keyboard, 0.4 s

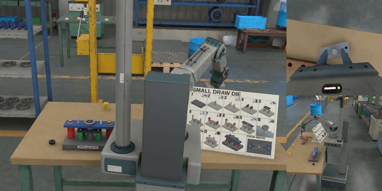R 423 719 1780, -9 94 33, 97 0 26, 43. Base. Camera 809, 1 37 93, 100 -3 0

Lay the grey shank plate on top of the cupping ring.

> a1 f24 w1
